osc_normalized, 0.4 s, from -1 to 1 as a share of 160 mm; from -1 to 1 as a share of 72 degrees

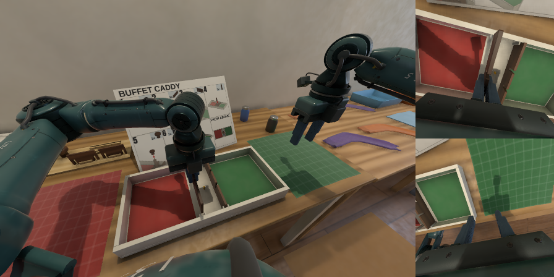R 476 -187 173, 0 0 -100, 50 -87 0, 45. L 347 107 85, 4 2 -100, 50 -87 0, 5. Base. Camera 114 17 414, 78 16 -61, 20 -98 0

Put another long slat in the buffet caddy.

[0.000, 0.000, 0.000, 0.000, 0.000, 0.000, 0.18, 0.007, 0.000, -0.022, 0.000, 0.000, 0.000, 1.00, 0.000, 0.000, 0.000]
